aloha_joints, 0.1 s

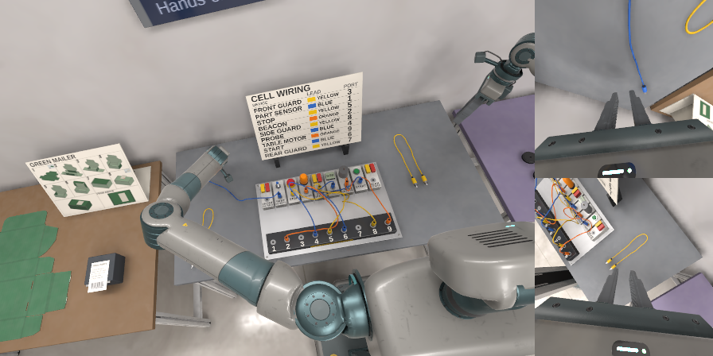R joints 81 58 -68 97 -79 94 -5, 602 -339 278, 0 30 -95, 71 -68 -21, 26. L joints 94 58 -123 86 -123 50 -91, 716 569 87, 43 31 -85, -65 76 -6, 27. Torso joints 776. Base. Camera 29 250 1163, 47 7 -88, -13 -98 -15
[1.640, 1.015, -2.143, 1.497, -2.139, 0.876, -1.589, 0.21, 1.417, 1.020, -1.195, 1.695, -1.384, 1.634, -0.094, 0.21, 0.776, 0.000, 0.000, 0.000]

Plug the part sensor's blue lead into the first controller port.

[1.605, 0.989, -2.161, 1.447, -2.168, 0.829, -1.661, 0.21, 1.417, 1.020, -1.195, 1.695, -1.383, 1.634, -0.094, 0.21, 0.776, 0.000, 0.000, 0.000]
